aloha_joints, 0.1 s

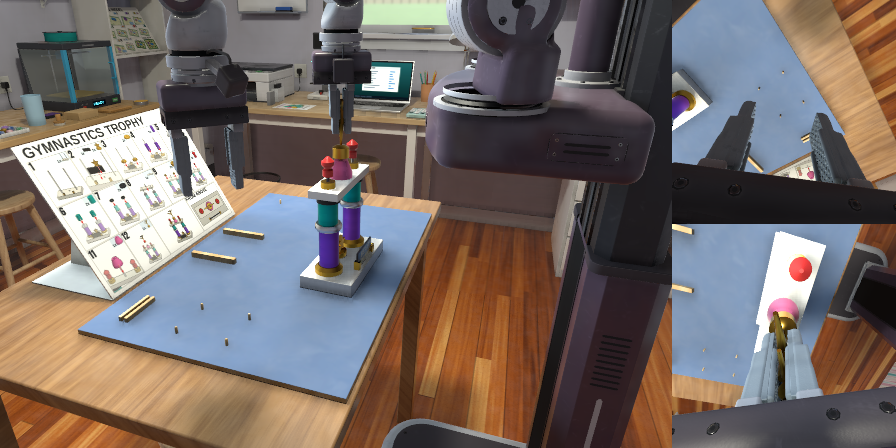R joints -36 9 32 112 0 28 -79, 310 -7 288, -1 0 -100, -91 -41 1, 10. L joints 18 15 31 106 0 28 -63, 381 293 275, 0 0 -100, 71 70 0, 53. Torso joints 807. Base. Camera 41 790 471, 30 -86 -40, -94 -33 0
[0.311, 0.254, 0.535, 1.856, -0.002, 0.495, -1.099, 0.56, -0.626, 0.149, 0.555, 1.956, 0.005, 0.486, -1.376, 0.11, 0.807, 0.000, 0.000, 0.000]

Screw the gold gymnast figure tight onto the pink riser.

[0.310, 0.254, 0.535, 1.856, -0.002, 0.496, -1.099, 0.56, -0.627, 0.145, 0.557, 1.959, -0.002, 0.477, -1.373, 0.06, 0.807, 0.000, 0.000, 0.000]
